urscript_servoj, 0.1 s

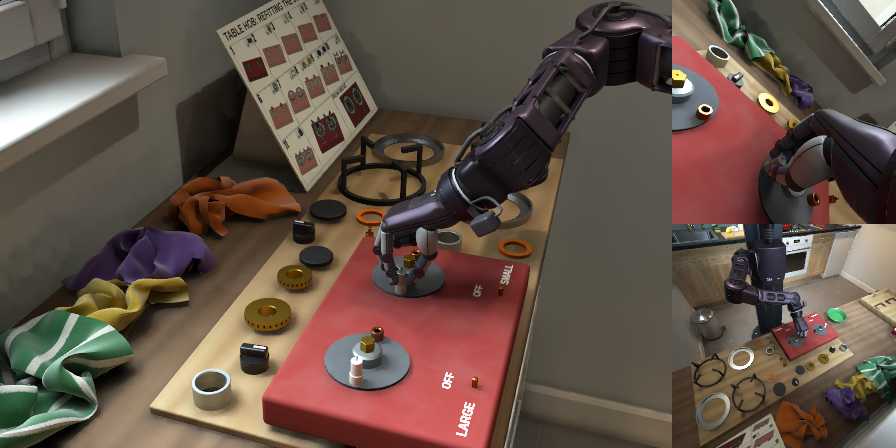R joints 92 18 -105 107 44 -71 91, 517 50 86, 8 2 -100, 98 18 9, 7, tips 12 27 104, 21 46 106, 5 48 105, -9 36 47, -18 35 43. Torso joints 588. Base. Camera 201 756 586, 44 -76 -49, -87 -50 0
servoj([1.6026, 0.3225, -1.8339, 1.8592, 0.7658, -1.2403, 1.5812])
rq_move(232)
set_thumb([0.012, 0.027, 0.104])
set_index([0.021, 0.046, 0.106])
set_middle([0.005, 0.048, 0.105])
set_ring([-0.009, 0.036, 0.047])
set_little([-0.018, 0.035, 0.043])
set_torso([0.588])
set_base([0.000, 0.000, 0.0000])

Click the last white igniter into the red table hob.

servoj([1.6530, 0.3206, -1.8568, 1.8690, 0.8042, -1.2255, 1.5942])
rq_move(166)
set_thumb([0.012, 0.018, 0.104])
set_index([0.021, 0.061, 0.105])
set_middle([0.005, 0.059, 0.105])
set_ring([-0.009, 0.035, 0.050])
set_little([-0.018, 0.034, 0.046])
set_base([0.000, 0.000, -0.0001])
